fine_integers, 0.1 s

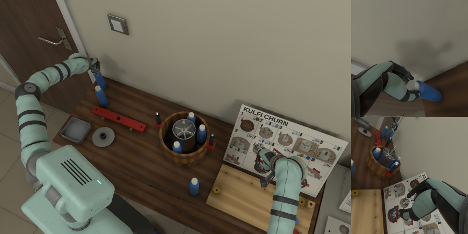R 559 -316 290, 0 0 -100, 59 81 0, 20, tips 13 16 105, 13 62 105, 6 37 62. L 569 590 134, 0 0 -100, -85 -53 0, 27, tips 13 -20 105, 17 -60 105, 3 -60 105. Base. Camera 64 -359 1352, 38 33 -86, 61 -79 -4
55852,-31646,29037,9780,29824,26,2022,1261,1631,10466,1286,6173,10504,550,3652,6204,56871,59040,13390,-27500,15170,-16,2743,1274,-2025,10477,1749,-6015,10533,319,-6041,10505,0,0,0

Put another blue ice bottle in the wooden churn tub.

55851,-31645,29037,9779,29819,35,2035,1272,1611,10467,1282,6160,10501,470,3649,6246,56855,59030,13388,-27500,15167,-18,1851,1274,-2525,10477,1749,-5515,10533,319,-5541,10505,4,3,-1
